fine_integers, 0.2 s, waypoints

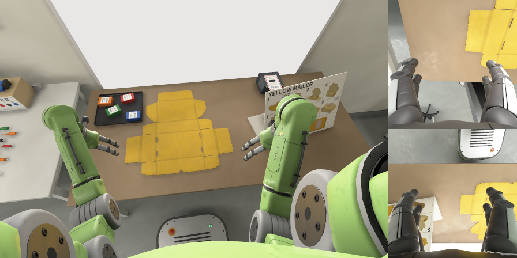R 334 -308 978, 1 0 -100, 0 100 0, 126, tips 18 -74 147, 18 74 147, -18 74 147, -18 -74 147. L 445 341 915, 1 0 -100, 0 -100 0, 126, tips 18 74 147, 18 -74 147, -18 -74 147, -18 74 147. Base. Camera 86 -9 1632, 50 -7 -86, -13 -99 0
33367,-30770,97830,1,31349,-3,12610,1842,-7382,14668,1842,7363,14674,-1842,7363,14674,-1842,-7363,14674,44474,34051,91540,31415,-2,91,12610,1842,7402,14656,1842,-7410,14652,-1842,-7410,14652,-1842,7410,14652,0,0,0

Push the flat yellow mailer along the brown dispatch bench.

34187,-30678,97630,4,31419,-8,12610,1842,-7381,14669,1842,7362,14675,-1842,7362,14675,-1842,-7362,14675,45294,34143,91140,31416,-7,-17,12610,1842,7402,14656,1842,-7410,14652,-1842,-7410,14652,-1842,7410,14652,8666,-2,24
